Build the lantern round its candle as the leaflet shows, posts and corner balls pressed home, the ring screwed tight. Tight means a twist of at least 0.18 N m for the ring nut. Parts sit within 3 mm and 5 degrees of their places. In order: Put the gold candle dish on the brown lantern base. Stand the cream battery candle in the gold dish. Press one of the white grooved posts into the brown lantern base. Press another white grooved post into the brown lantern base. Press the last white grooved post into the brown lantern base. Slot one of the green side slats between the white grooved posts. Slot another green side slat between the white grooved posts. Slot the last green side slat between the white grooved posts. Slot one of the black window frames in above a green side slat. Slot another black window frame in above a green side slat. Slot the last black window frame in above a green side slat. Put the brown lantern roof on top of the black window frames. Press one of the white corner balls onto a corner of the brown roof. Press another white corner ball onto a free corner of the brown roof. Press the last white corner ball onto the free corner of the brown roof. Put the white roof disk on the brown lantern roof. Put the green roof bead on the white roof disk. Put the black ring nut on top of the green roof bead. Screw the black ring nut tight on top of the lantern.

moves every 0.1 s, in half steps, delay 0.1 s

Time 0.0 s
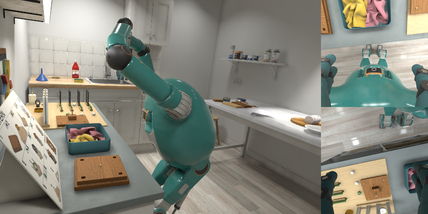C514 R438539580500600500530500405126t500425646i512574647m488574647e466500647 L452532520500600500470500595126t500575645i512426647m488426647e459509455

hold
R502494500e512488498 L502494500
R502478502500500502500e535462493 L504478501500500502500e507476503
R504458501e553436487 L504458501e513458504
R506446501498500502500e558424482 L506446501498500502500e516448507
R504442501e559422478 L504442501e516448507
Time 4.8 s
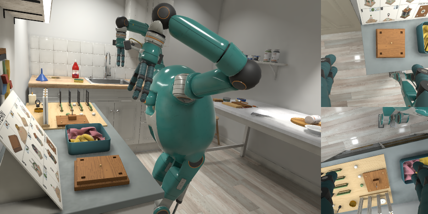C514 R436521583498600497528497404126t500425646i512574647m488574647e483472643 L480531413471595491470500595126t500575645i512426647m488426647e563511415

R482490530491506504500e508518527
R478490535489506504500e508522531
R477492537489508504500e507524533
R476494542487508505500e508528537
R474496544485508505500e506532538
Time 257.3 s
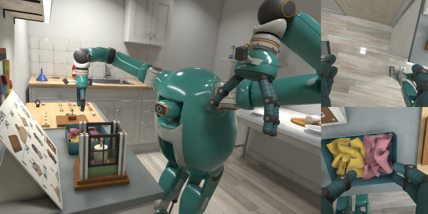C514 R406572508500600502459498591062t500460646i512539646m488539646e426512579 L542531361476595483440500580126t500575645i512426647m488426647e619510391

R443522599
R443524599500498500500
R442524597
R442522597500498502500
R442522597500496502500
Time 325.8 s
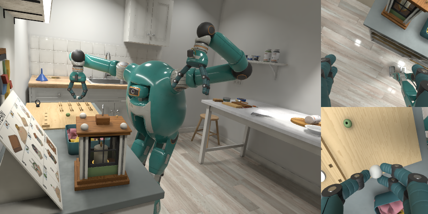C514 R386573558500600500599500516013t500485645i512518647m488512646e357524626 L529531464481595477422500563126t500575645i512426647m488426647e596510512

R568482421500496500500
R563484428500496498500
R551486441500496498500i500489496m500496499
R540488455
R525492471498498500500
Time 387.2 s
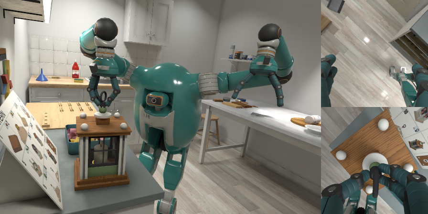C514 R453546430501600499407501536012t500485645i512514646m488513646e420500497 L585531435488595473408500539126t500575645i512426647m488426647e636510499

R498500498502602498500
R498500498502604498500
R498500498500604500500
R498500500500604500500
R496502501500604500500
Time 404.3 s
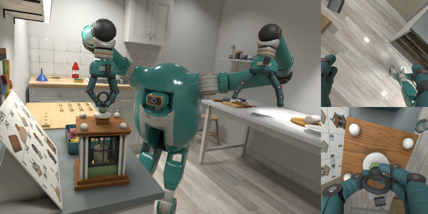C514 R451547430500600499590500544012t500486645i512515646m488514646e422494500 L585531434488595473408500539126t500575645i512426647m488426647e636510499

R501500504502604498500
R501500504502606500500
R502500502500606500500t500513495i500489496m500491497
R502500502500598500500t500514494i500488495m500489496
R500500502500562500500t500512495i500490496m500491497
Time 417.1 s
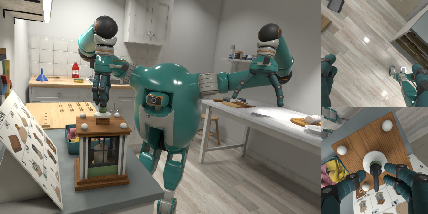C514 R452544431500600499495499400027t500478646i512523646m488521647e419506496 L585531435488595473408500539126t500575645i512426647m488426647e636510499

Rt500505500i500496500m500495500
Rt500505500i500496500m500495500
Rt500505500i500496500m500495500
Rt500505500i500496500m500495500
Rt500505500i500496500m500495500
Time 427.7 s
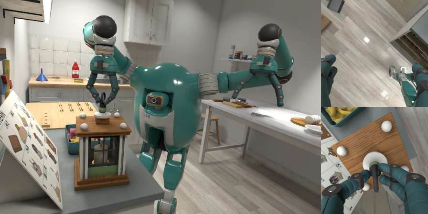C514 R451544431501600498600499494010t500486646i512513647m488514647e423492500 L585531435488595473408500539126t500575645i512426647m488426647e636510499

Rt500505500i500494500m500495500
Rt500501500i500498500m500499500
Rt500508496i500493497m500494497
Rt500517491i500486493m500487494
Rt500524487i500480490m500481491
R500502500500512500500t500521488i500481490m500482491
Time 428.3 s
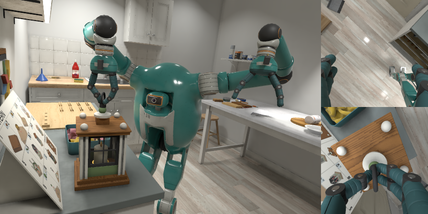C514 R452544431501600498600499494002t500491644i512510647m488511647e423492500 L585531435488595473408500539126t500575645i512426647m488426647e636510499

R500502500500530500500
R500502500502544500500
R500502500502550500500t500520489
R500506498500542498500t500516491i500485492m500482491
R498506498500528498500i500487494m500480491
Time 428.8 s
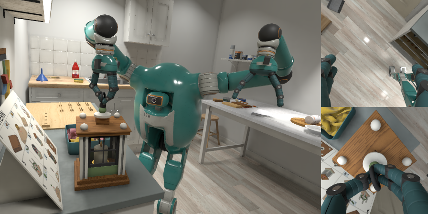C514 R452544431500600499591499460000t500494642i512505645m488514647e424490501 L585531435488595473408500539126t500575645i512426647m488426647e636510499

R498506500500520500500t500516491m500478489
R498506498500520500500
R498506498500520498500i500488494m500478490
R500500500500494500500
hold
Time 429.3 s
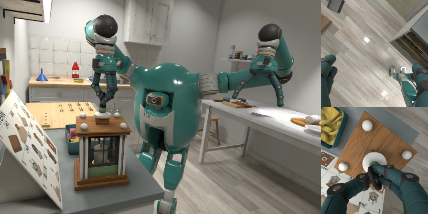C514 R452544431500600499587499451000t500495642i512504644m488514647e425490501 L585531435488595473408500539126t500575645i512426647m488426647e636510499

hold
L500500500
hold
R498502500500504500500
R498502500500508500500
R498502500500510500500
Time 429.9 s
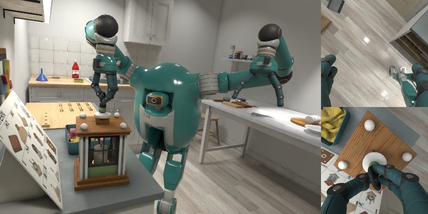C514 R452544431500600499587500451000t500495642i512504644m488514647e425490501 L585531435488595473408500539126t500575645i512426647m488426647e637510499

R498502500500510498500
R498502500500510498500
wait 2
R498500500
Rt500507496i500497497m500487494
R498498500t500484503i500516502m500507499
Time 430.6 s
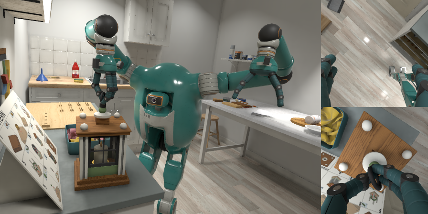C514 R452544431500600498584499446000t500495642i512504644m488514648e425490501 L585531434488595473408500539126t500575645i512426647m488426647e636510499

R498494500t500469504i500532503m500523500
R498480500t500461504m500522500
R500464500t500471501i500526501m500524499
R504444499t500486499i500515499m500513499
R505432505500498500500
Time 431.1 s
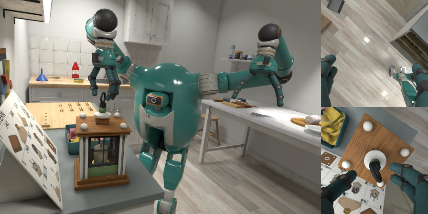C514 R452536431500600498584499446066t500457646i512539647m488541647e427488501 L585531435488595473408500539126t500575645i512426647m488426647e636510499

R510438520500490500500
R516456540500480500500
R524474558500470500500i500501500
R531488571500464500500
R534494577500462502500
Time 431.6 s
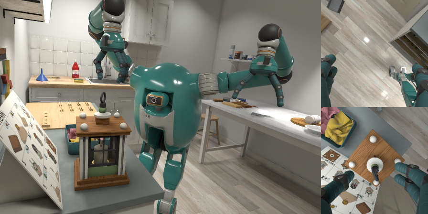C514 R457525443501600498594499465070t500456645i512543646m488543647e423480509 L585531435488595473408500539126t500575645i512426647m488426647e636510499

R534494577502462500500
R532494577502462500500
R531496573502462500500
R526496560502470500500
R519496541502480500500
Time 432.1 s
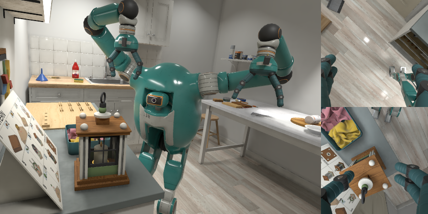C514 R466524463500600498600499498070t500456645i512543646m488543647e416476518 L585531435488595473408500539126t500575645i512426647m488426647e636510499

R508500521502490500500
hold
hold
hold
hold
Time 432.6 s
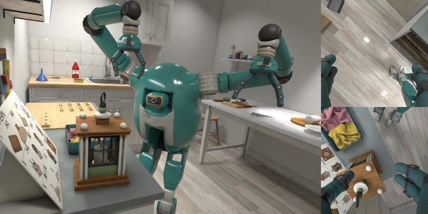C514 R467524465501600499600499502070t500456645i512543646m488543647e415476519 L585531434488595473408500539126t500575645i512426647m488426647e636510499

hold
hold
hold
hold
hold
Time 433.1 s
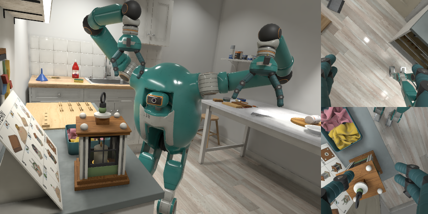C514 R467524465501600499600499502070t500456645i512543646m488543647e415476519 L585531434488595473408500539126t500575645i512426647m488426647e636510499

hold
hold
hold
hold
hold
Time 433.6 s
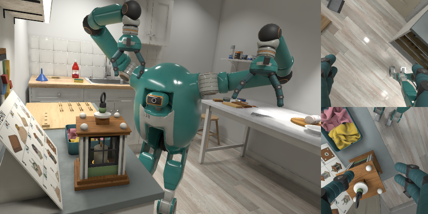C514 R467524465501600499600499502070t500456645i512543646m488543647e415476519 L585531435488595473408500539126t500575645i512426647m488426647e636510499

done
